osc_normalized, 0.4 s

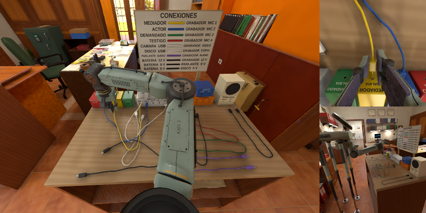R 743 269 48, 21 1 -98, -6 100 -1, 14. Base. Head 0 41. Camera 240 0 504, 75 0 -66, 0 -100 0

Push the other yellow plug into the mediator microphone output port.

[0.029, 0.000, 0.001, 0.000, 0.000, 0.000, 0.85, 0.000, 0.000, 0.000, 0.000, 0.000]
